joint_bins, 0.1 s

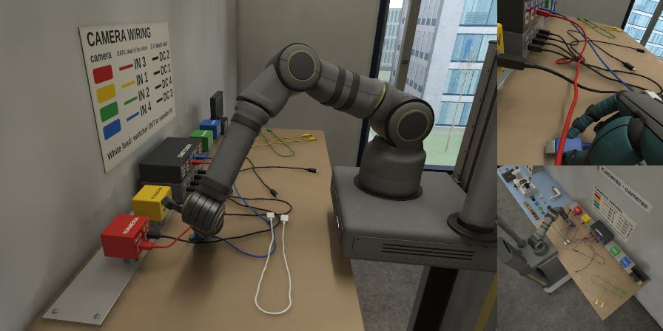R joints -13 60 25 89 113 -77 17, 487 96 15, 46 -20 -86, -40 -91 -1, 0, tips 8 31 103, 20 51 105, 5 38 53. Torso joints 593. Base. Camera 280 740 495, 13 -90 -41, -99 -14 1

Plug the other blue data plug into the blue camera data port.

132 121 129 139 129 130 131 1 127 124 130 127 132 130 128 128 127 128 128 128 128
